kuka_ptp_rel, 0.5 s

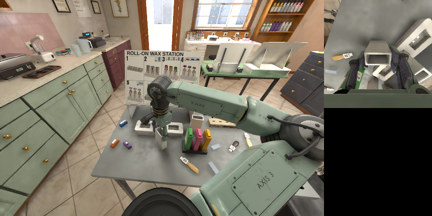R joints 69 105 -72 131 -67 93 -57, 561 4 107, 0 0 -100, 84 54 0, 60. Torso joints 618. Base. Camera 241 0 537, 76 0 -65, 0 -100 0

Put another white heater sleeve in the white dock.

PTP_REL {A1 0.11, A2 1.45, A3 3.34, A4 -1.61, A5 3.15, A6 1.95, A7 -0.45}
GRIP(49.9)
